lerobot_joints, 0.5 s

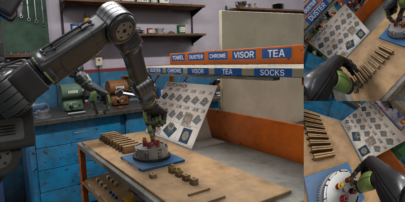R joints 125 11 -146 97 93 -14 50, 536 -29 112, 0 0 -100, 81 59 0, 0, tips 13 36 124, 16 55 125, 7 45 63, -10 43 56, -22 42 51. L joints 94 76 -86 122 76 -65 35, 448 284 171, -2 -1 -100, -97 25 2, 21, tips 15 -29 125, 24 -65 126, 6 -64 125, -10 -41 66, -21 -39 59. Torso joints 430. Base. Camera -30 -1052 398, 48 87 -14, 87 -49 -5
{"right_j1.pos": 125.3, "right_j2.pos": 11.2, "right_j3.pos": -146.0, "right_j4.pos": 97.1, "right_j5.pos": 92.5, "right_j6.pos": -14.0, "right_j7.pos": 49.9, "right_grip.pos": 0, "right_thumb_x.pos": 13.4, "right_thumb_y.pos": 35.9, "right_thumb_z.pos": 124.1, "right_index_x.pos": 16.4, "right_index_y.pos": 54.9, "right_index_z.pos": 125.1, "right_middle_x.pos": 6.7, "right_middle_y.pos": 44.8, "right_middle_z.pos": 62.8, "right_ring_x.pos": -9.7, "right_ring_y.pos": 42.8, "right_ring_z.pos": 56.1, "right_little_x.pos": -22.0, "right_little_y.pos": 42.0, "right_little_z.pos": 50.8, "left_j1.pos": 93.7, "left_j2.pos": 75.8, "left_j3.pos": -85.8, "left_j4.pos": 121.8, "left_j5.pos": 75.5, "left_j6.pos": -65.3, "left_j7.pos": 35.3, "left_grip.pos": 22, "left_thumb_x.pos": 14.7, "left_thumb_y.pos": -28.9, "left_thumb_z.pos": 124.5, "left_index_x.pos": 24.0, "left_index_y.pos": -65.1, "left_index_z.pos": 125.7, "left_middle_x.pos": 6.4, "left_middle_y.pos": -64.5, "left_middle_z.pos": 125.3, "left_ring_x.pos": -9.6, "left_ring_y.pos": -40.6, "left_ring_z.pos": 66.0, "left_little_x.pos": -21.0, "left_little_y.pos": -39.4, "left_little_z.pos": 59.1, "t1.pos": 430.4, "forward.pos": 0.0, "left.pos": 0.0, "turn_left.pos": 0.0}

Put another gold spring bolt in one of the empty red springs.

{"right_j1.pos": 116.4, "right_j2.pos": 11.4, "right_j3.pos": -128.2, "right_j4.pos": 98.1, "right_j5.pos": 70.8, "right_j6.pos": -55.9, "right_j7.pos": 100.5, "right_grip.pos": 0, "right_thumb_x.pos": 20.0, "right_thumb_y.pos": 53.7, "right_thumb_z.pos": 118.2, "right_index_x.pos": 18.5, "right_index_y.pos": 39.5, "right_index_z.pos": 119.1, "right_middle_x.pos": 6.6, "right_middle_y.pos": 44.8, "right_middle_z.pos": 62.7, "right_ring_x.pos": -9.9, "right_ring_y.pos": 43.2, "right_ring_z.pos": 56.5, "right_little_x.pos": -21.7, "right_little_y.pos": 42.0, "right_little_z.pos": 50.8, "left_j1.pos": 93.6, "left_j2.pos": 75.8, "left_j3.pos": -85.9, "left_j4.pos": 121.8, "left_j5.pos": 75.5, "left_j6.pos": -65.2, "left_j7.pos": 35.3, "left_grip.pos": 22, "left_thumb_x.pos": 14.8, "left_thumb_y.pos": -28.7, "left_thumb_z.pos": 124.5, "left_index_x.pos": 24.0, "left_index_y.pos": -64.4, "left_index_z.pos": 125.6, "left_middle_x.pos": 6.4, "left_middle_y.pos": -64.4, "left_middle_z.pos": 124.9, "left_ring_x.pos": -9.6, "left_ring_y.pos": -40.6, "left_ring_z.pos": 66.0, "left_little_x.pos": -20.8, "left_little_y.pos": -39.3, "left_little_z.pos": 59.2, "t1.pos": 430.7, "forward.pos": 0.0, "left.pos": 0.0, "turn_left.pos": 0.0}
